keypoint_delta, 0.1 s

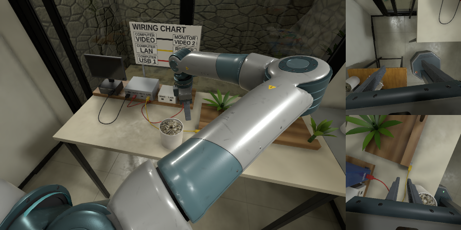R 68 505 534, 15 99 0, -1 0 -100, 26. L -689 310 422, 0 100 0, 100 0 -9, 128. Base. Camera 1397, 0 69 73, 100 0 0

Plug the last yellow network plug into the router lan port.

R529519482504500493489500495 L500500500500500500500500500 B500500500
